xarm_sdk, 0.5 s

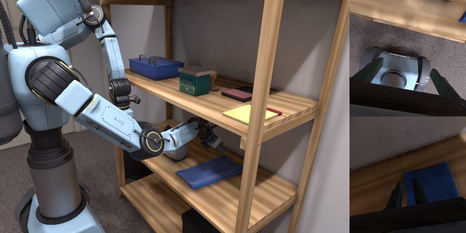R 663 -260 540, 63 -6 -77, -10 -100 0, 24. L 287 -46 647, -1 1 -100, -1 -100 -1, 110. Camera -114 -951 1132, 55 74 -38, 80 -60 0
right.set_servo_cartesian([662.7, -259.9, 539.7, -179.9, -39.6, -5.6])
right.set_gripper_position(182)
left.set_servo_cartesian([286.8, -45.6, 647.1, -179.7, 0.3, -0.5])
left.set_gripper_position(850)

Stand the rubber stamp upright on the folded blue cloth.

right.set_servo_cartesian([535.8, -273.8, 566.7, -180.3, -35.2, -1.0])
right.set_gripper_position(465)
